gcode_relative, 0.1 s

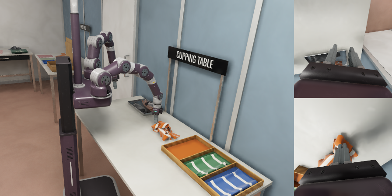R 518 -42 74, 1 0 -100, 58 81 1, 2. L 302 465 215, 11 14 -98, 9 98 15, 37. Base. Camera -159 -1498 885, 35 87 -36, 93 -35 6

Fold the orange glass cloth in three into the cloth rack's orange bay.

T1 G91 G1 X-1.1 Y-4.3 Z9.0 A0.1 B0.1 C1.9 S0.0
T2 G91 G1 X7.5 Y-7.6 Z0.6 A1.1 B-1.4 C-0.1 S38.4
